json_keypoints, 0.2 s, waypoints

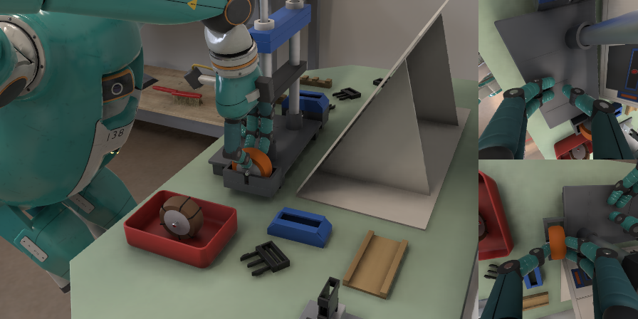R 463 -207 897, 4 22 -98, 19 96 22, 18, tips 0 -18 144, 12 17 146, -12 18 146. L 434 -76 869, 27 -14 -95, 83 -46 30, 11, tips 0 15 145, 12 -13 147, -12 -13 146. Camera 638 -818 1257, -26 82 -51, 96 27 -5
{"right": {"points": [458.5, -233.5, 1013.7, 459.3, -225.8, 892.5, 466.4, -189.1, 900.9], "thumb": [0.0, -18.1, 144.5], "index": [11.5, 17.2, 145.8], "middle": [-11.5, 17.5, 145.9]}, "left": {"points": [401.5, -59.9, 983.6, 447.0, -83.6, 874.0, 421.4, -69.4, 864.6], "thumb": [0.0, 14.6, 145.4], "index": [11.5, -13.1, 146.6], "middle": [-11.5, -13.3, 146.4]}}

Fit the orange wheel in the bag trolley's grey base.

{"right": {"points": [460.3, -228.4, 1007.4, 462.0, -217.5, 887.4, 466.4, -194.5, 891.9], "thumb": [0.0, 0.9, 135.9], "index": [11.5, 1.9, 140.3], "middle": [-11.5, 1.6, 139.9]}, "left": {"points": [402.1, -59.7, 977.0, 450.6, -84.5, 868.4, 418.4, -66.7, 856.8], "thumb": [0.0, 14.7, 144.8], "index": [11.5, -17.2, 148.1], "middle": [-11.5, -26.2, 150.3]}}
